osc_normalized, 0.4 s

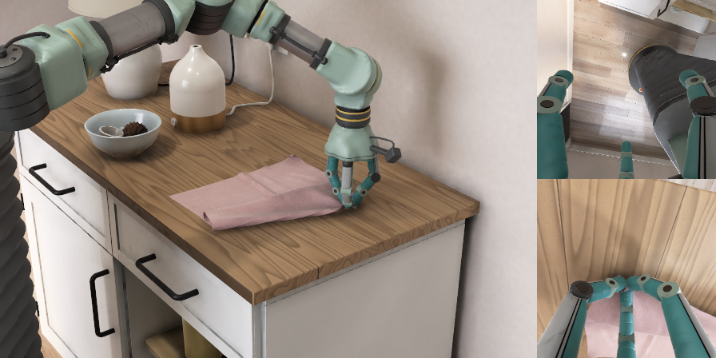R 358 -682 20, 0 0 -100, -42 91 0, 2, tips 0 -10 144, 8 4 144, -8 4 144. L 331 147 298, 0 0 -100, 0 -100 0, 142, tips 0 82 147, 71 -41 147, -71 -41 147. Camera -1073 -762 757, 89 14 -44, 15 -99 0

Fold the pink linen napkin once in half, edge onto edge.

[-0.008, -0.100, -0.024, 0.003, 0.003, -0.226, 0.55, 0.000, 0.107, -0.091, -0.115, -0.064, -0.130, 0.113, -0.066, -0.130, 0.000, 0.000, 0.000, 0.000, 0.000, 0.000, -1.00, 0.000, 0.000, 0.000, 0.000, 0.000, 0.000, 0.000, 0.000, 0.000]
